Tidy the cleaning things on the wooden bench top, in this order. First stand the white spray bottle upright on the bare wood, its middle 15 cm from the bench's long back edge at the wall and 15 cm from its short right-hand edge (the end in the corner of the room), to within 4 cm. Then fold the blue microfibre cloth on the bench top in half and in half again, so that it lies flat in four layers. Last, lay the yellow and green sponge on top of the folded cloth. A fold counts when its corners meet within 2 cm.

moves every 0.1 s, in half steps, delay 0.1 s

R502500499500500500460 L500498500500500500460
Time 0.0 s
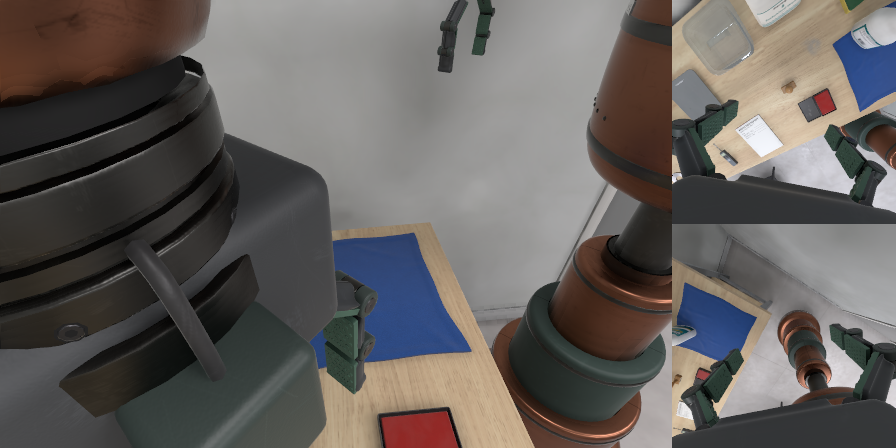C539 R564547437500600500566500575138e625432482 L488555264500600500566500575138e515485350

R511504503500506500460 L500500515501494502460
R529512508500514500460 L499500534499486502460
R554522514500526500460 L497504563497476505460
R576532520500536500460 L496504588496466507460
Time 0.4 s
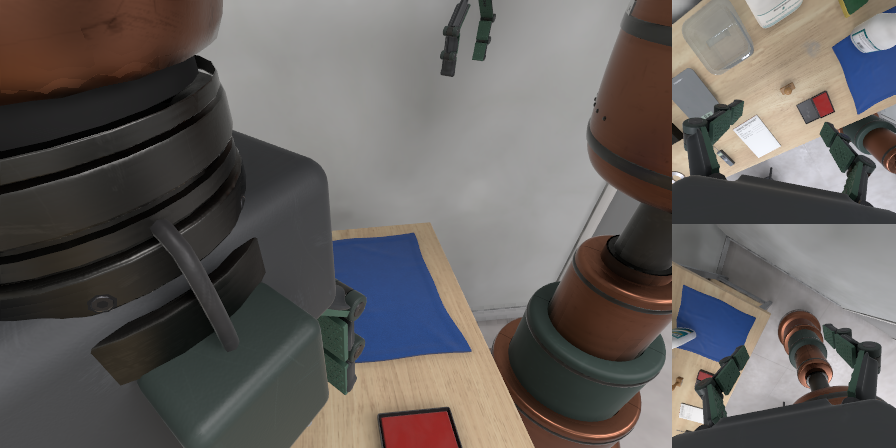C539 R567548437500600500570500571114e626431482 L488555268499600500561501579118e515485354

R588538523500544500460 L495504607496458509462
R592540524500546500460e531472506 L496504618496454509500
R587538521500544500460e528472504 L494506620498452509500
R582534518500542500460e524476504 L493508621499452511500
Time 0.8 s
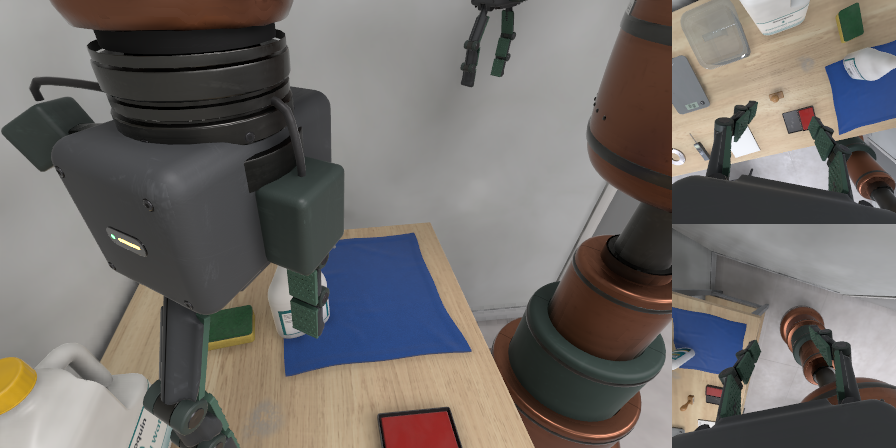C539 R581554441500600500585500553078e631427484 L487556286494600496541506591081e520484373

R573532517500538500460e520482505 L493508621501452510500
R567528516500534500463e518488505 L493508623501452512500
R558526515500530500500e514492506 L495508622501452512500
R551522512500526500500e512496507 L493506623501452512500
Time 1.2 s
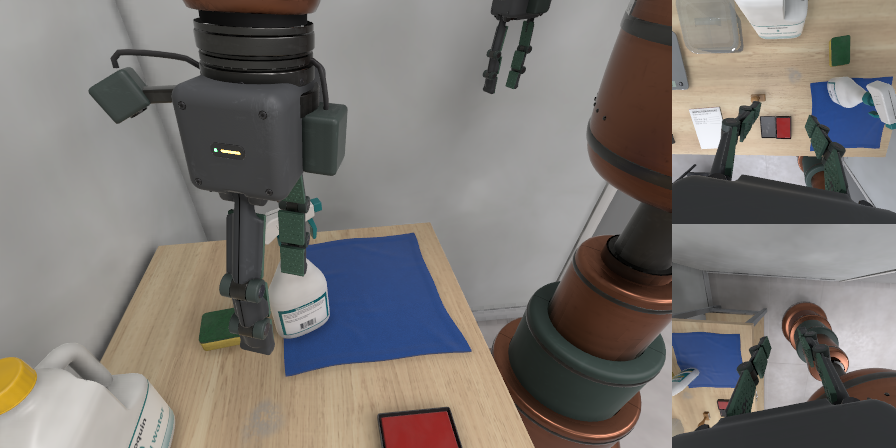C539 R592559444500600500594500535042e634425484 L486557305489599494514508599080e528484391

R542518509500520500500e508498508 L493506621501452512500
R536514509499518498500e508500508 L493508623503452512500
R531512506498514499500e507500509 L493508623504452513500
R527510507500514500500e507502510 L493506623504452513500
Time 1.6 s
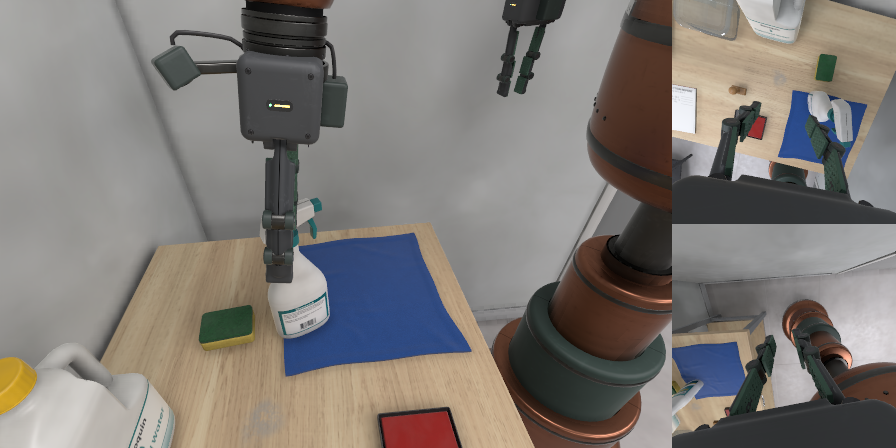C539 R598562445500600500597500525032e635425485 L484558324484598491488507599080e541484406

R524510506500512500500e507504510 L493506621504452513500
R524510506500512500500e507506510 L494506618506452513500
R520510505500510500500 L495506605506458513500
R518508503500508500500 L496506588505466511500
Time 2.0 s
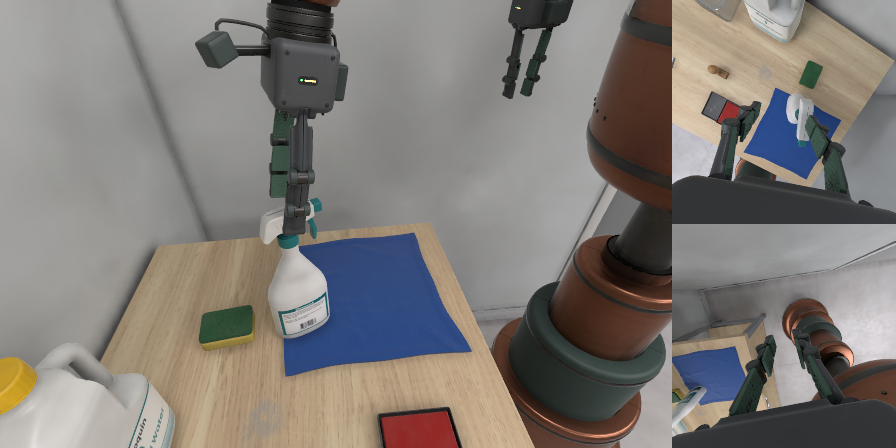C539 R601563446500600500598500518032e636426487 L483560342479597489462503592080e554484418

R514506504500506500500 L497504563502476508500
hold
hold
hold
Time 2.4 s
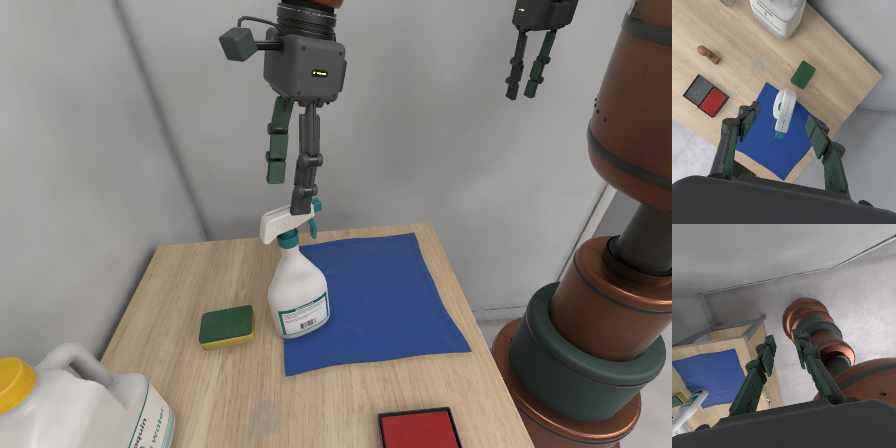C539 R603564446500600501599500516032e637426488 L482560349477597487452501588080e560484422

hold
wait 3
L505496509
L505494511
hold
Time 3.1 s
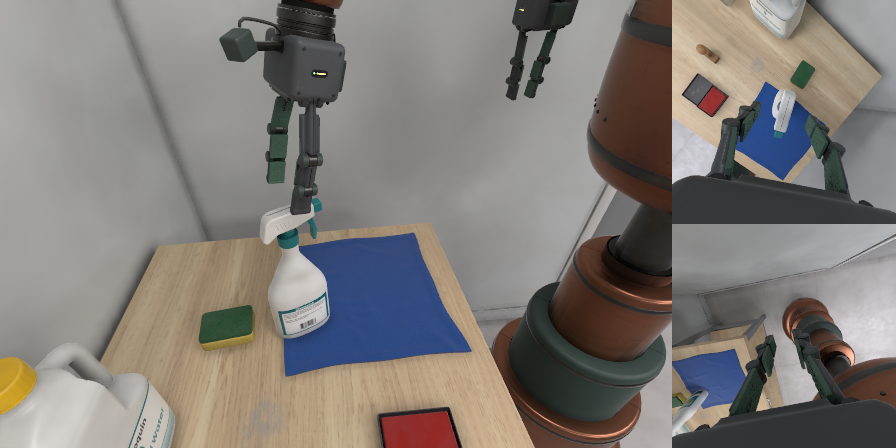C539 R603564446500600501599500516032e637426488 L482560350477597487453500588080e560484422

hold
hold
L497520505501500502470
L490542503
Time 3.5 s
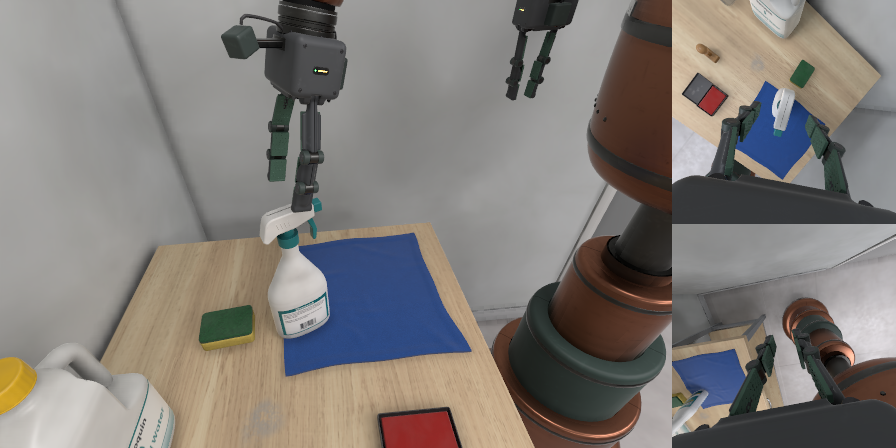C539 R603564446500600501599500516032e637426488 L483560350477597488453500588079e561484422

L485570500
L481580497
L482578497
L487566497
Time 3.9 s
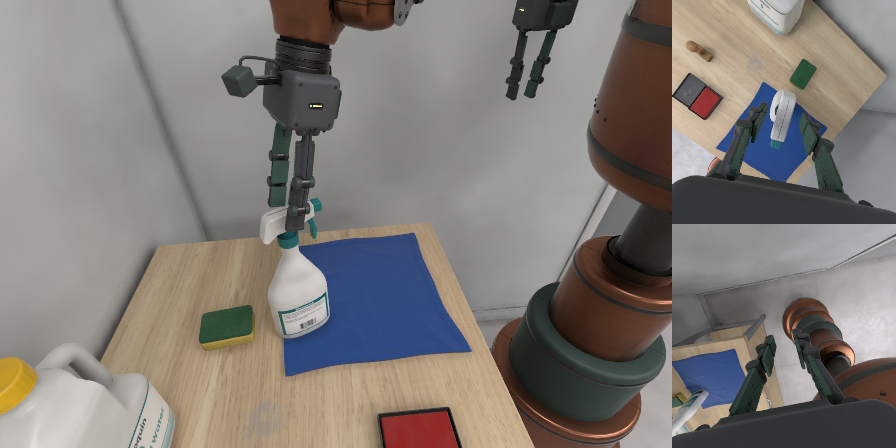C539 R603564446500600501599500516032e637426488 L480572349477597488453500588050e558492420

L492542500
hold
hold
hold
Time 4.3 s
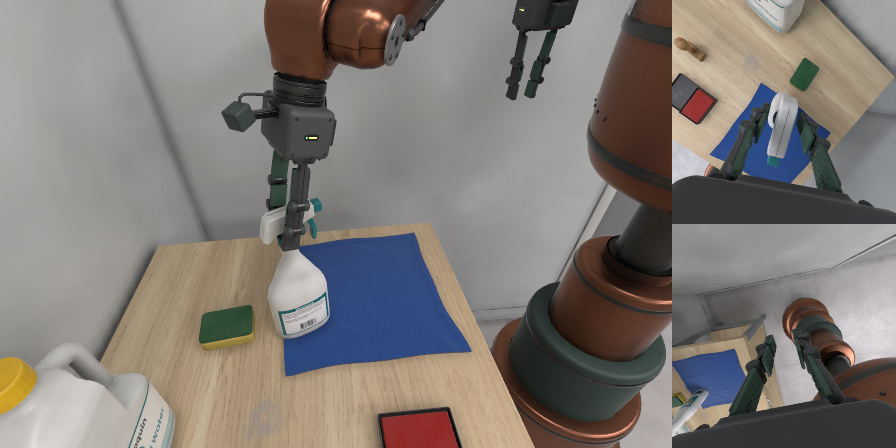C539 R603564446500600501599500516032e637426488 L478578349477597488452500588050e557495419

hold
L504498505500500500460
L504498505500500500460
L502498506500500500460
L502498506500500500460
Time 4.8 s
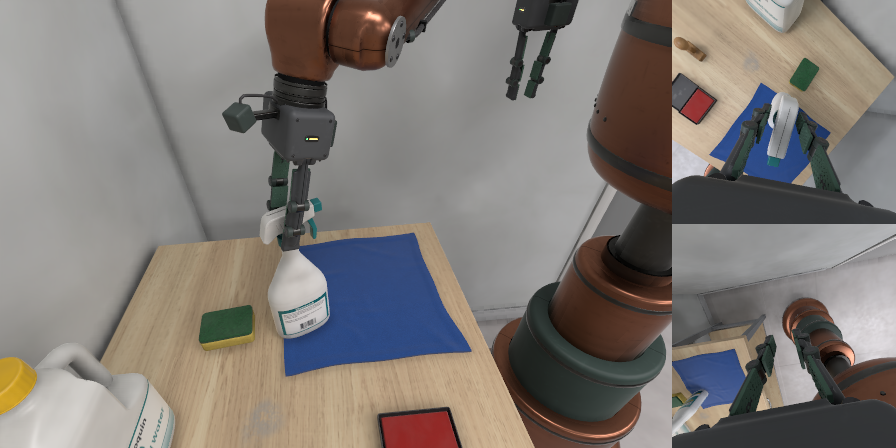C539 R603564446500600501599500516032e637426488 L478578349477597488452499588039e557496419

L502498506500500500461
hold
hold
hold
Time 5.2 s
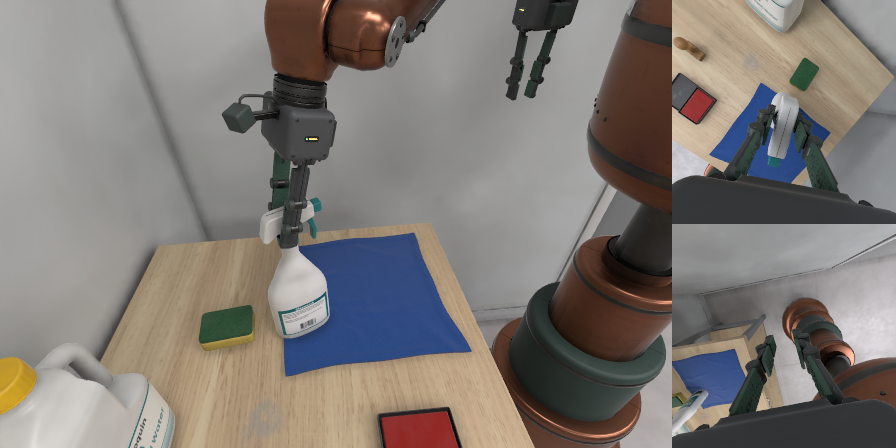C539 R603564446500600501599500516032e637426488 L478578349477597488452499588032e557495419

hold
hold
L502470506
L502444506
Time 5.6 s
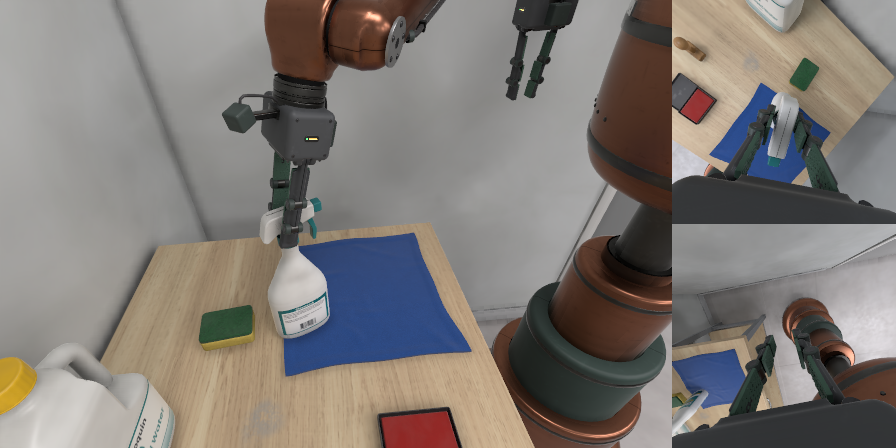C539 R603564446500600501599500516032e637426488 L478577349477597488453499588032e557495419

L501416504
L501406504498500501500
L503424503
L502452506
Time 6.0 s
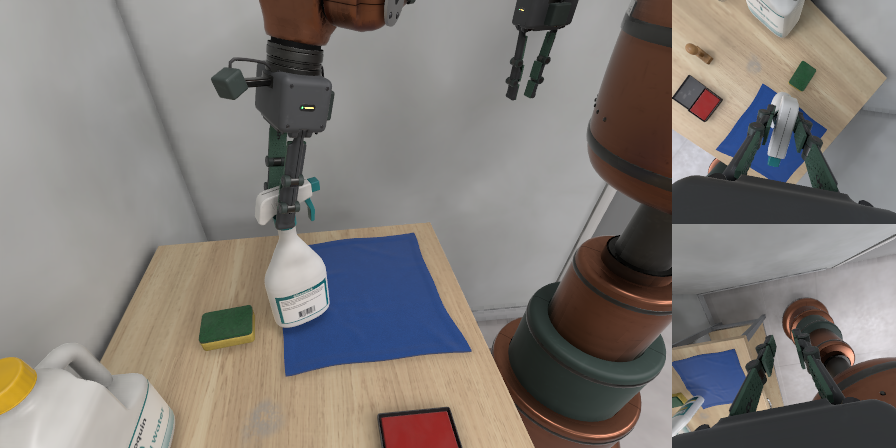C539 R603564446500600501599500516032e637426488 L479566349478597488453500588032e557488420

hold
hold
hold
hold
L480492518500506500500
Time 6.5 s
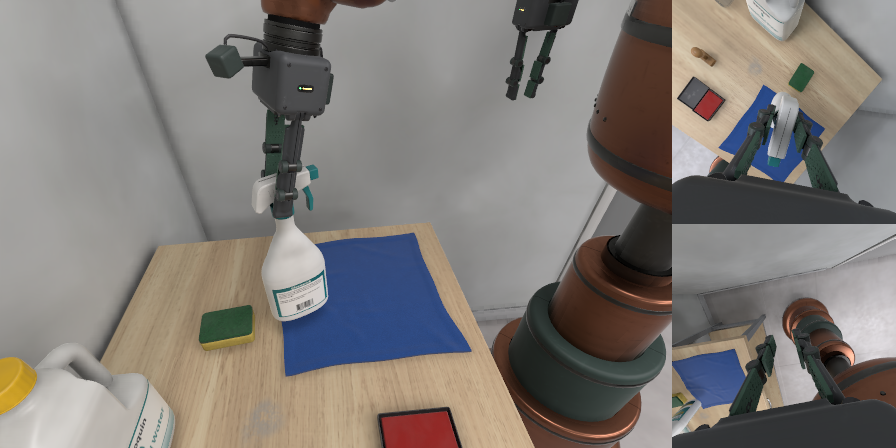C539 R603564446500600501599500516032e637426488 L478564348477597488453500588032e557487420

L452492530500512500500e482492488
L417492546500518500500e464494475
L394494557501524502500e453496466
L381494563501526502500e447502459
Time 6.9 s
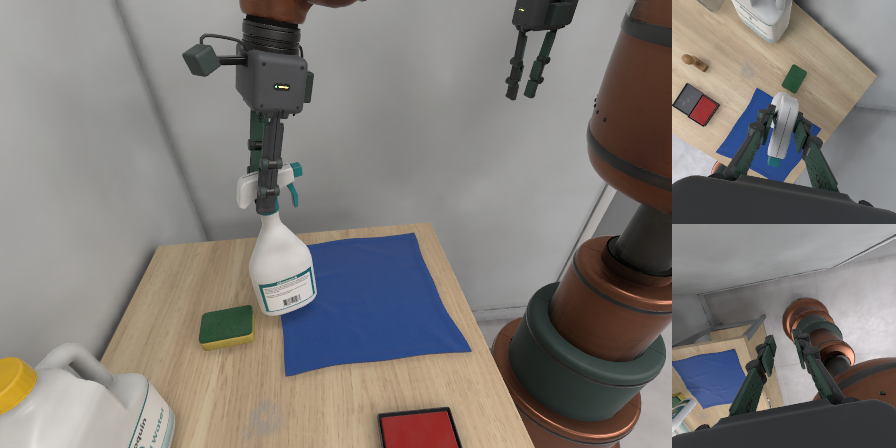C539 R603564445500600501599500516032e637426488 L468564353478597489460501592032e552486417

L373494567501528502500e441502452
L372496569501528502500e437504447
L369494572501528502500e438506441
L370492570501528504500e435508433
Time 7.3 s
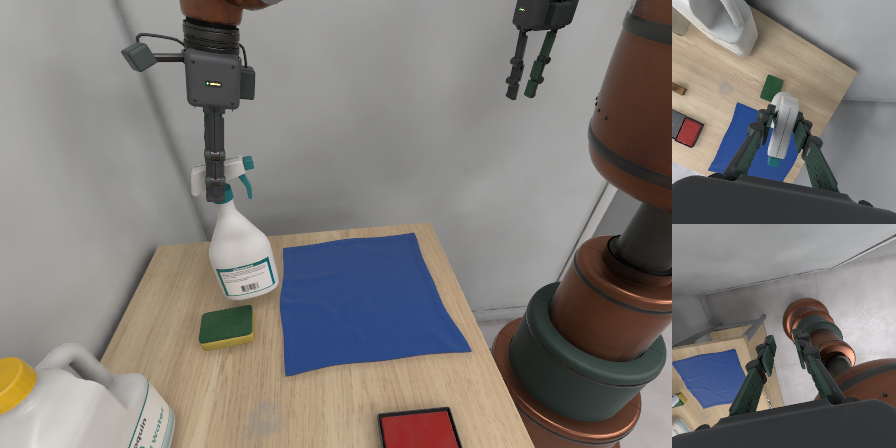C539 R602564446500600501599500516032e637426488 L448564363477597493474501597032e543487409

L372490569501528504500e433510423
L377500566501528504500e430512414
L386510561501526504500
L414520547501520504500
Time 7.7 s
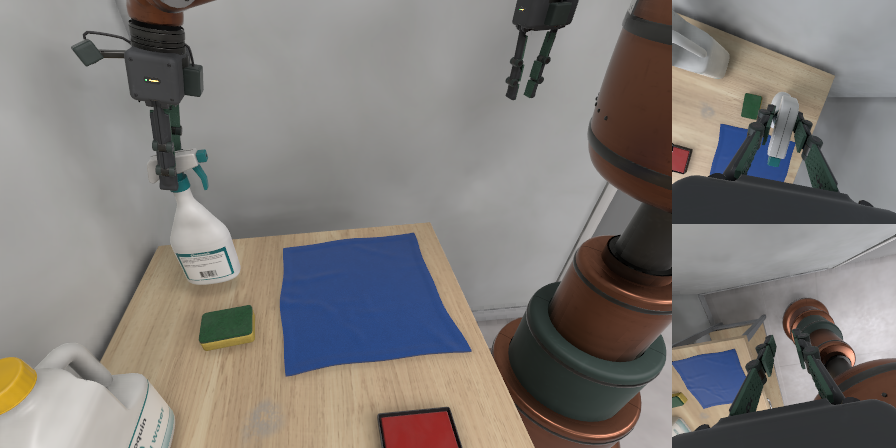C539 R602564446500600501599500516032e637426488 L428565372475597496488501599032e532490395

L440532538501514504500
L467544524
L485552515
L494552510
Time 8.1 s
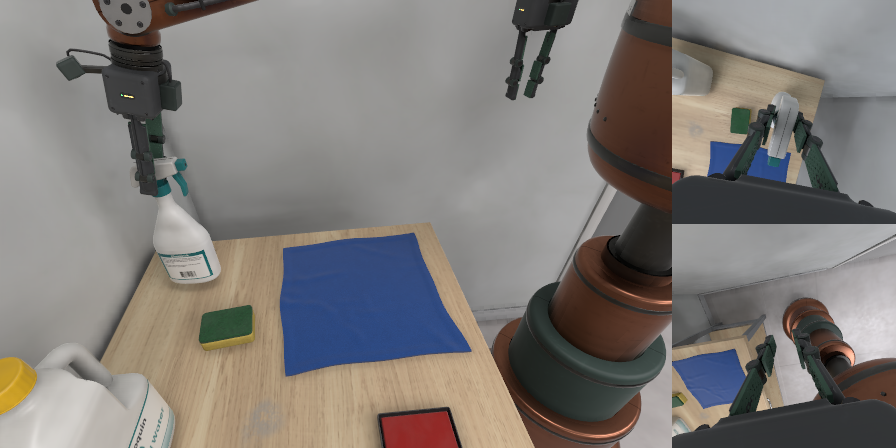C539 R602564446500600501599500516032e637426488 L420572376474596498494500600032e526495386

L500546506
L502530506
hold
hold
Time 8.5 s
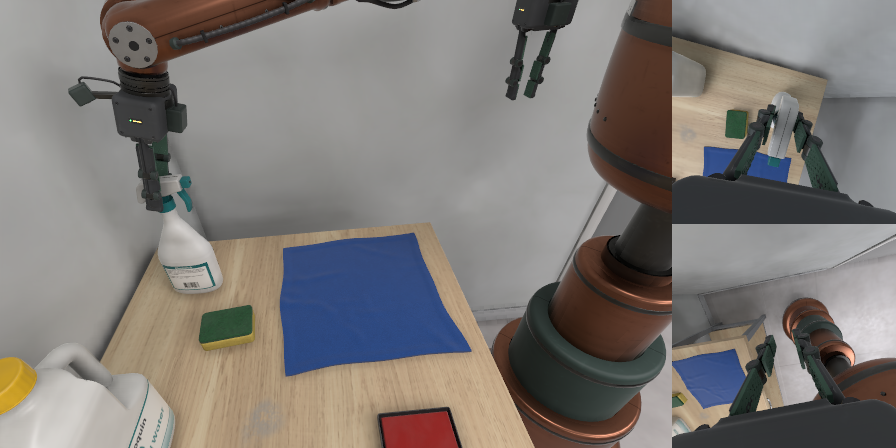C539 R603564446500600501599500516032e637426488 L419578376473596498494500600032e526499384

hold
hold
L502500506500502500513
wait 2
L504502505
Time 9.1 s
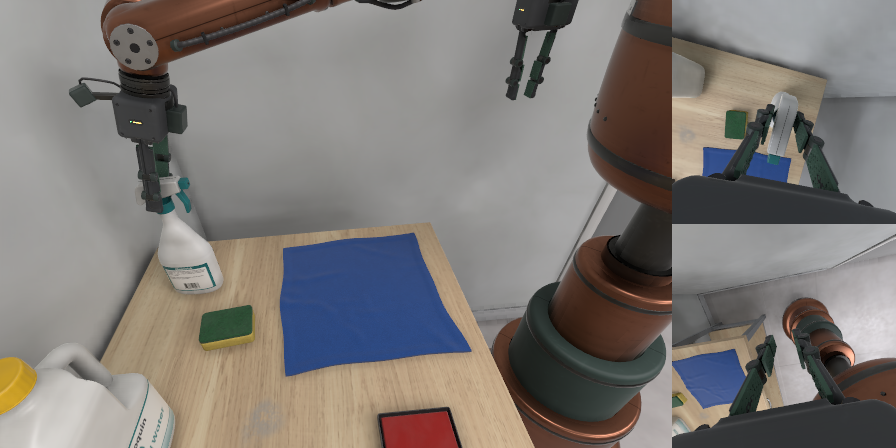C539 R603564446500600501599500516032e637426488 L419578376473596499495500600043e525499383

hold
hold
L506486507
L512460505
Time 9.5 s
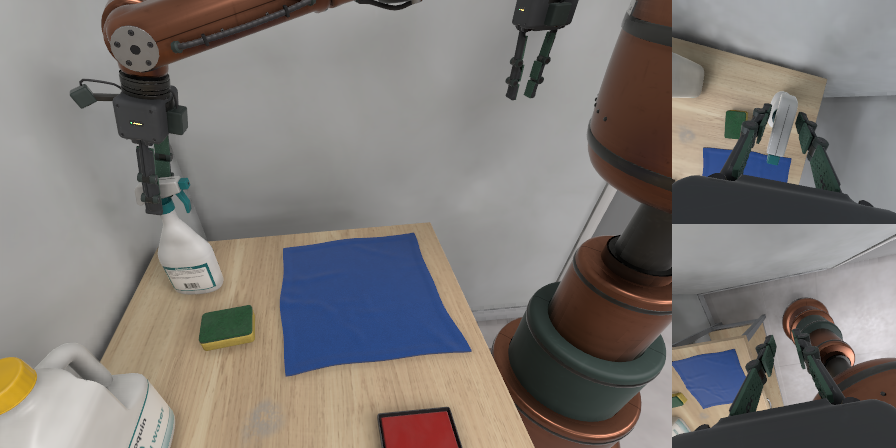C539 R603564446500600501599500516032e637426488 L420579376474596499495500600045e526499384

L521426507
L531394508
R494500502499494502500 L540380509499498498500
R484500494497486505500 L547382514499498496500
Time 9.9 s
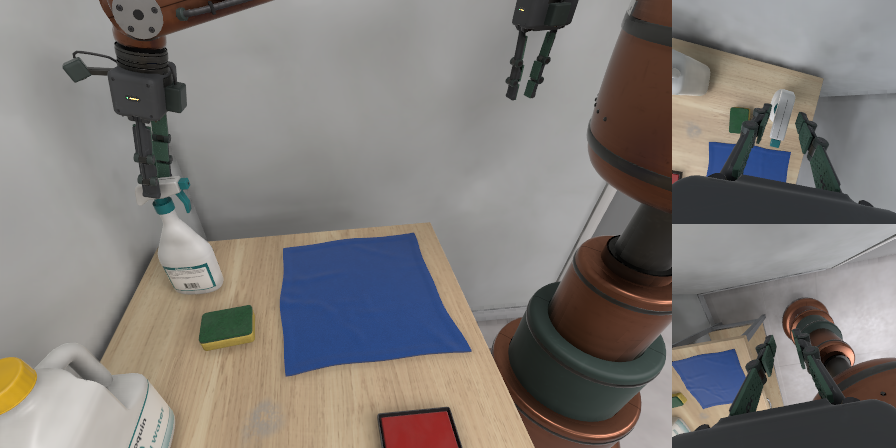C539 R602564445500600501599500516032e637426488 L423565377473596499495499600045e529491392

R466500483498474509500 L551406519498498494500
R453502472499464511500 L550442523500498492500
R440502465499458513500 L547476526499498490500
R432500459500454515500e468506474 L541494522499498490500
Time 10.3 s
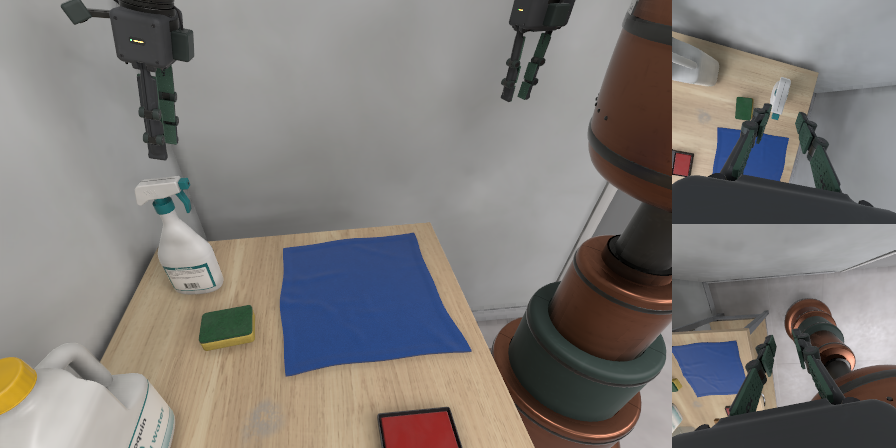C539 R597564442495600499595505532032e633427486 L431553380476597499494499600045e534483399

R431498453502452516500 L541500520499498490500
R435498454503452518500 L545498519500498492500
R436500456503452518500 L548502522502498491500
R436506458503452518500 L546506524502496491500
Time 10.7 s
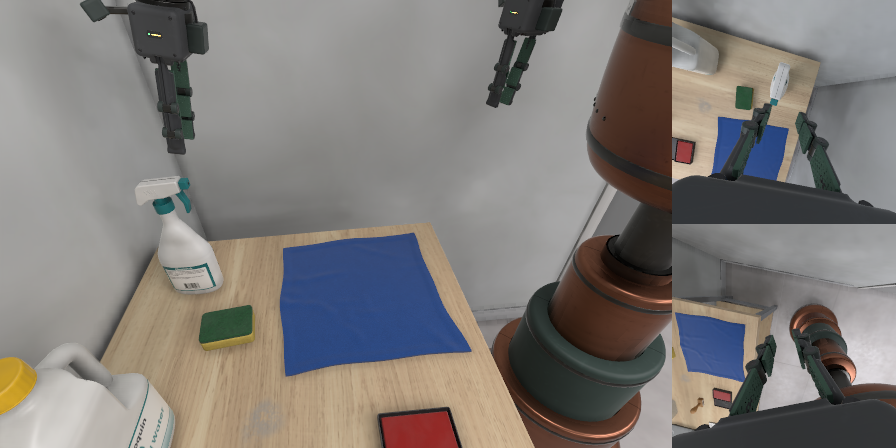C539 R586564435487599498582512555032e628429482 L438553383480598499493500600045e538482404

R432514459505452517500 L544518525501498489500
R433524455507452517500e454538478 L543530521499496490500
R433536455507452517500e450548479 L545546520499498490500
R435546454509452516500 L545558520500498492500
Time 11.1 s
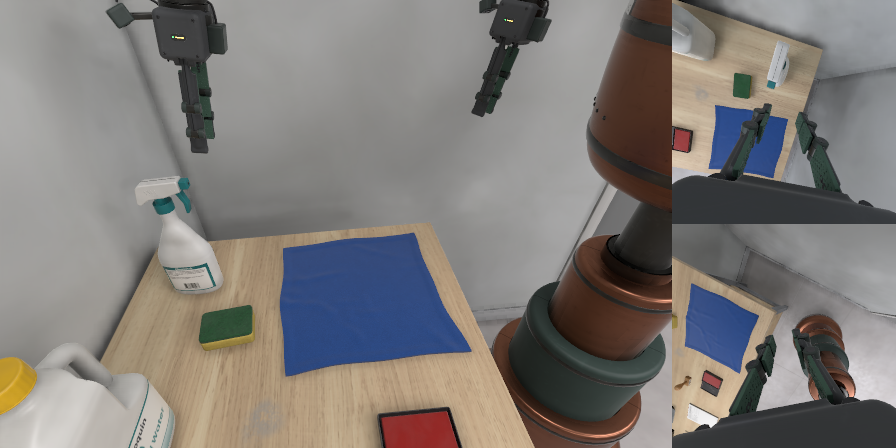C539 R575567428479598497564516575032e621434478 L445557387485599499491500600045e542483408

R436558456509454518500 L546572522502498491500
R434570456509454518500 L544584525502498491500
R434580456509454518500 L544600523502498491500
R433592455512454520500e443612483 L545614520500498492500
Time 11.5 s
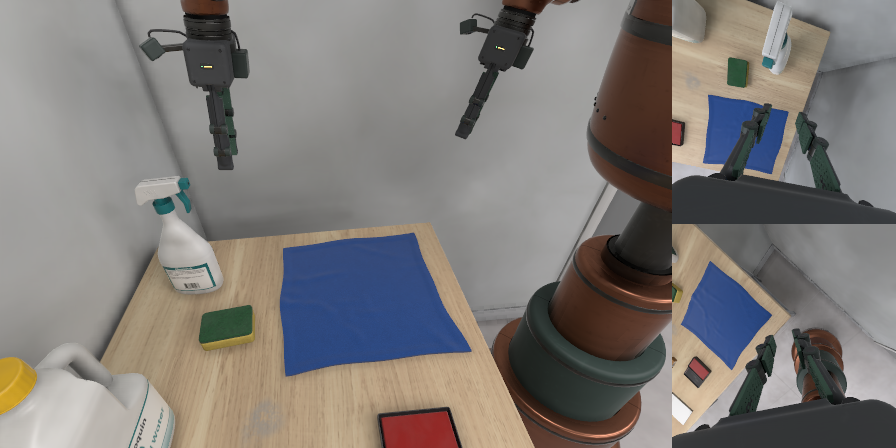C539 R564578421471596496541516590032e612446475 L452570390490600500490500600045e545489410

R435600454512454520500e445618474 L545622520500498492500
R435604454514454519500 L548628522500496492500
R436606456514454519500 L546630522502498491500
R436608456516456518500 L546632522502498491500
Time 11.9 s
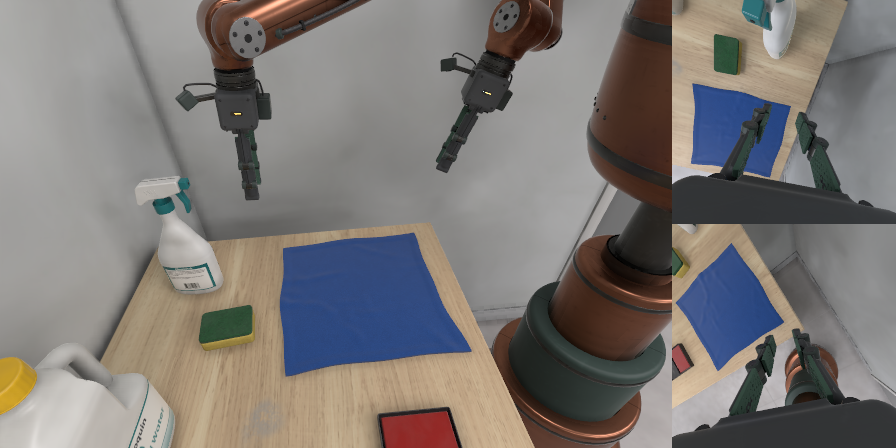C539 R554594414463593495516512598032e603464469 L459590394495600499489500599045e547499411

R439612459516458518500e468624459 L543632519502498491500
R441614461516460518500e472626454 L541634520500498492500
R451614466513466517500e482624457 L533632515500498494500
R466614474510476512500e493622469 L527628513
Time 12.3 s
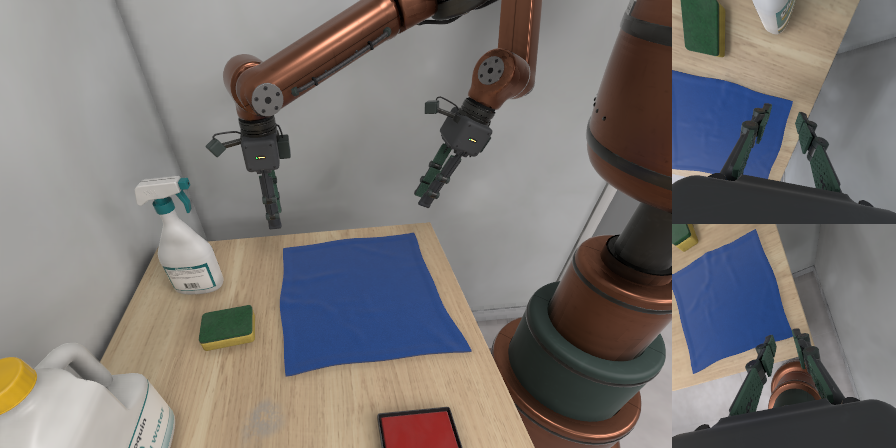C539 R544611408456590493493504600032e598483462 L465611397500600499488501599045e548511408

R479606485507486509500e504614484 L517614508
R492594492e512610499 L509596504
R497570497e518588512 L506570500
L502540499
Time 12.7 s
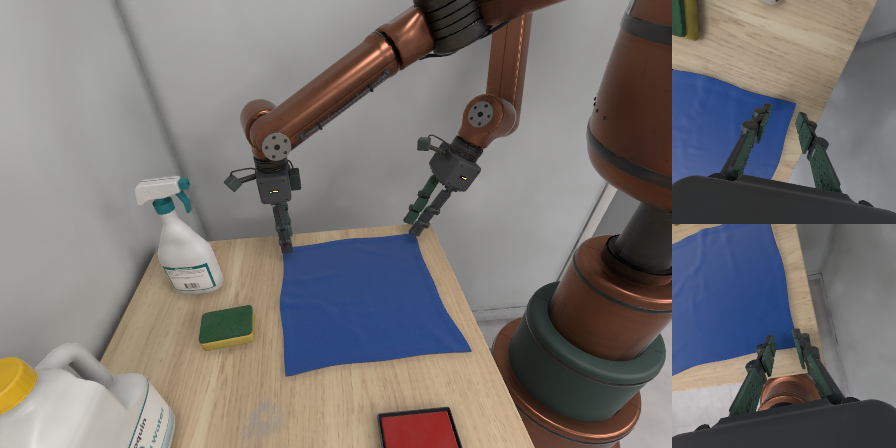C539 R541627405454588493487501599032e599500460 L467628398501600499487501599045e546520403

R502518501
R502506501500500500500
R502502501
hold
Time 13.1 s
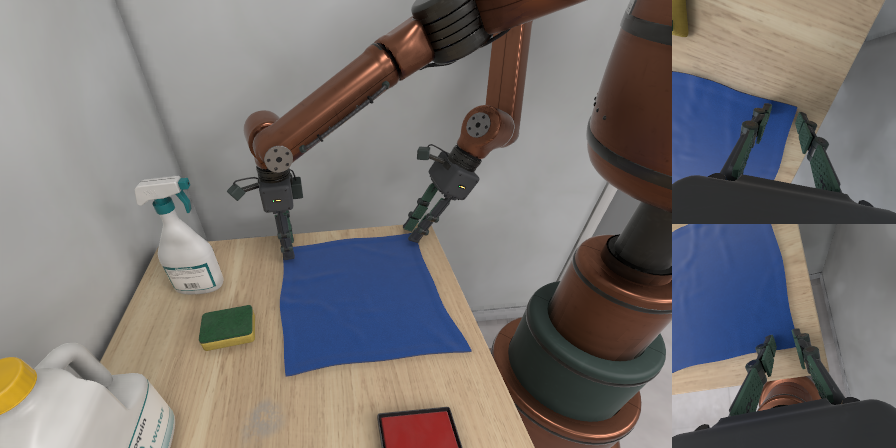C539 R542629405454588493486501599032e600503461 L467630398500600500487500599045e546521401

hold
hold
hold
L501500496
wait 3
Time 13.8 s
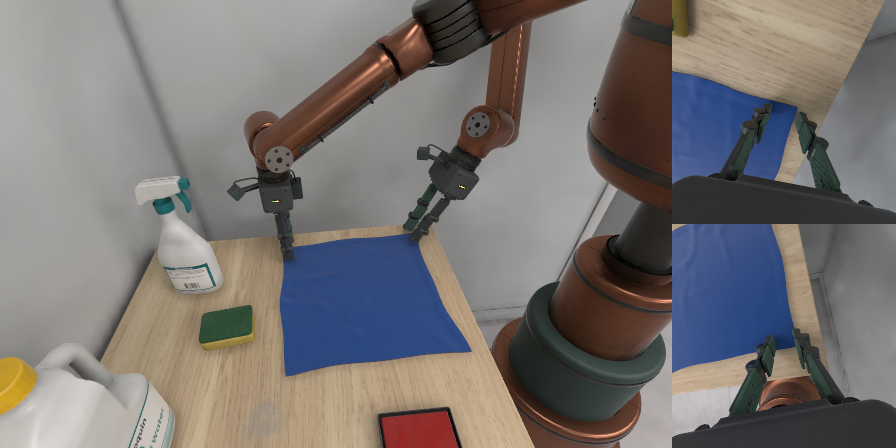C539 R542629406454588493487501599032e600503461 L467630397500600500487500599045e546521401

hold
R500500500 L500500500500498500487
R498506499 L498504499
R497512497 L497506497
R497512497 L497506497500498500500
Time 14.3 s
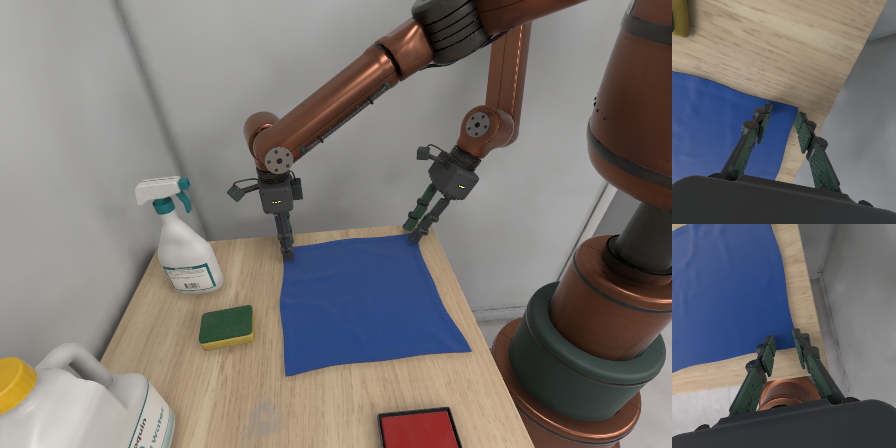C539 R541630406454588493487501599032e600504461 L467630397500600500487500599037e546522401

R497510497501500502500
R498506499 L499502498
R498506499 L500504500
R498506499 L500508500
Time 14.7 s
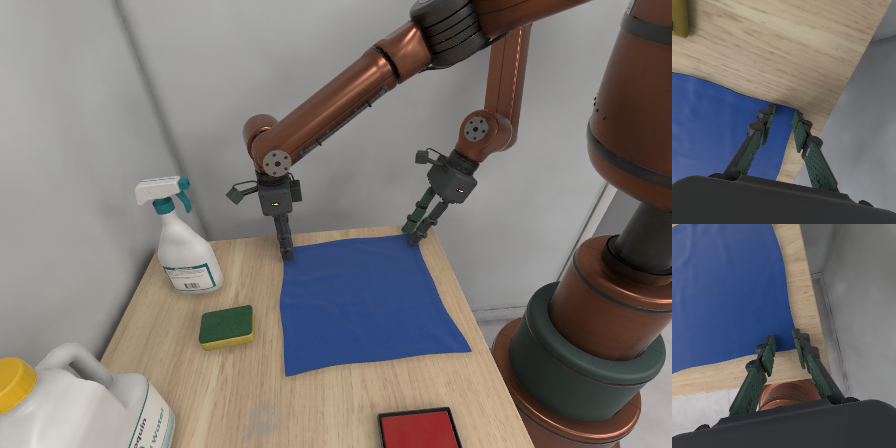C539 R541631405453588493487500599032e601506460 L466631397500600500486500599032e545522400

R498506499 L500508500
hold
hold
hold
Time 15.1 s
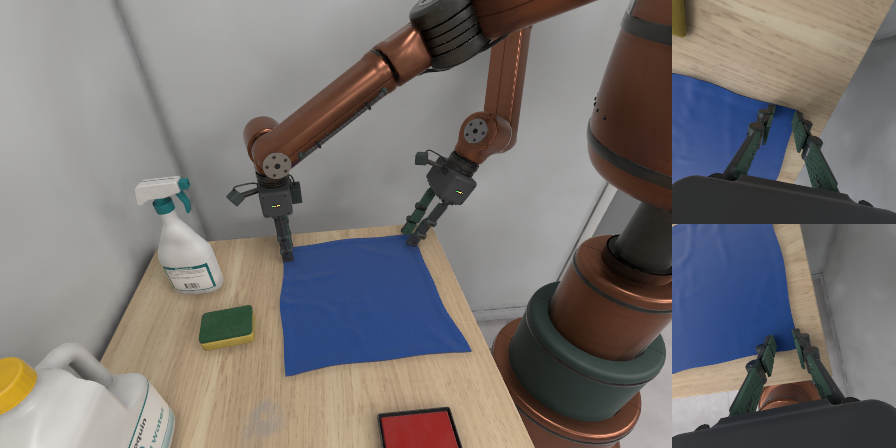C539 R540632405453588493486500599032e601506460 L466632397500600500486500599032e545523399

L502502499
L502504499
R498504501 L502506499
L500506500
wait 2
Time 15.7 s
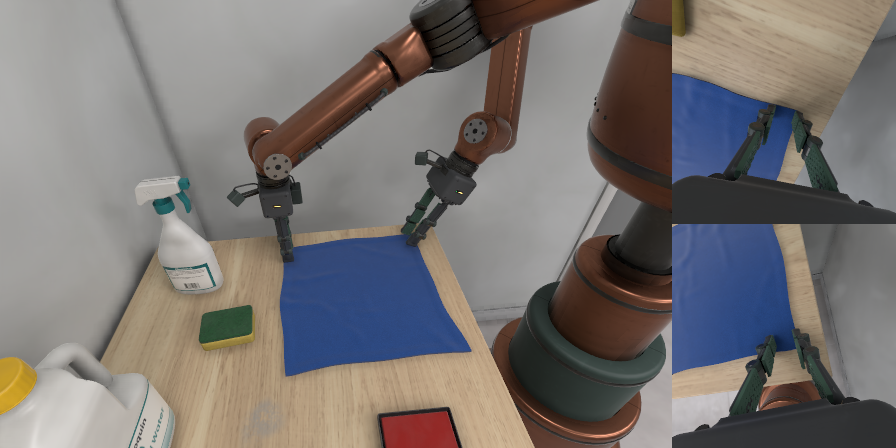C539 R540632405453588493486500599032e601506460 L466632397500600500486500599032e545523399

L502506499
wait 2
R500504500502500499490 L500506500500500500490
R500506500502500499490 L500506500500500500490
R498506501500500500490 L502506499500500500490
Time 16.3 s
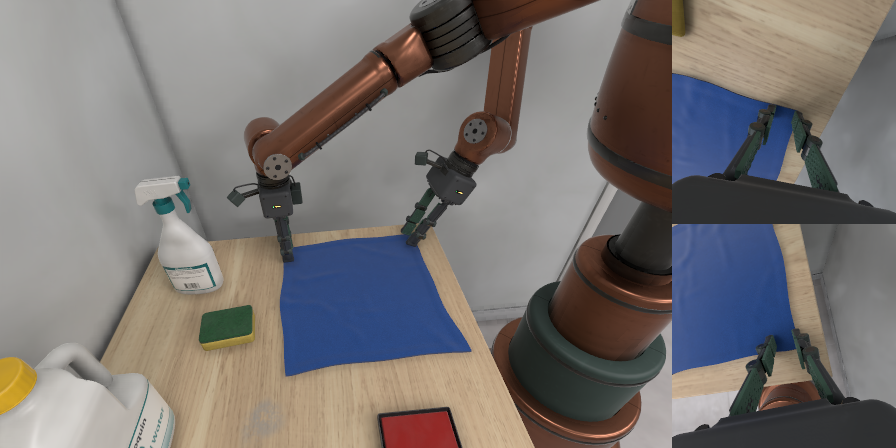C539 R540632405453588494486500599026e600506459 L466633397500600500486500599026e545523399

R498504501500500500490 L501506498500500500490
R501504502500500500490 L502506499500500500490
R501504502500500500491 L501506502500500500491
R500504500500500500494 L500506500500500500494
